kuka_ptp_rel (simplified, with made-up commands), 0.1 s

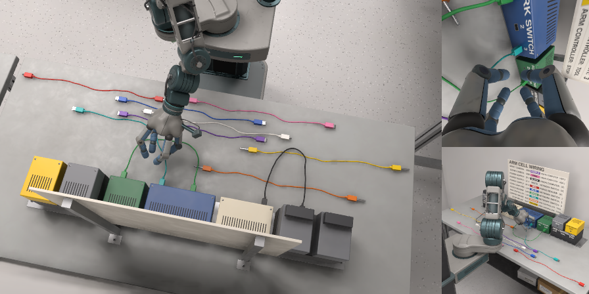R joints 55 -86 19 136 34 -4 90, 578 -100 94, 65 -26 -71, 22 -83 51, 37, tips 0 -29 157, 28 0 157, 0 27 157, -29 0 157. Torso joints 582. Base. Camera 927 152 1248, -33 -5 -94, -17 98 1

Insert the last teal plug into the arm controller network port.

PTP_REL {A1 0.13, A2 -0.62, A3 -0.57, A4 1.08, A5 2.04, A6 2.15, A7 3.68}
GRIP(39.2)
